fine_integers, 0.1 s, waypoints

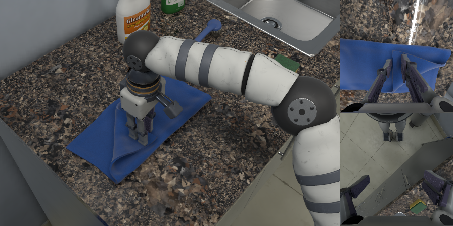R 278 39 1087, 0 0 -100, 0 100 0, 120. L 390 545 940, 0 0 -100, -79 62 0, 23. Camera -62 544 1578, 61 -7 -79, -5 -100 5
27826,3914,108723,-1,31410,7,11997,38961,54511,93974,-13719,28256,78,2334

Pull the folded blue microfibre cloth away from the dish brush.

27846,3919,108695,-2,31411,5,12000,38824,54555,94010,-13723,28248,47,953
